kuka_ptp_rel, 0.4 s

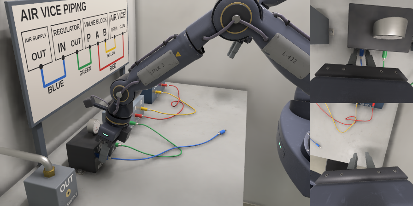R joints 15 -3 -18 115 1 43 -55, 374 -393 219, 37 12 -92, 30 -95 0, 24. L joints -6 57 -20 70 -6 34 -1, 661 254 48, 31 3 -95, 1 -100 -3, 24. Torso joints 539. Base. Camera 315 859 515, 28 -87 -40, -95 -31 1

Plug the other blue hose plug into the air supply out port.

L: PTP_REL {A1 -0.86, A2 -2.11, A3 -0.35, A4 2.05, A5 -0.23, A6 0.18, A7 0.14}
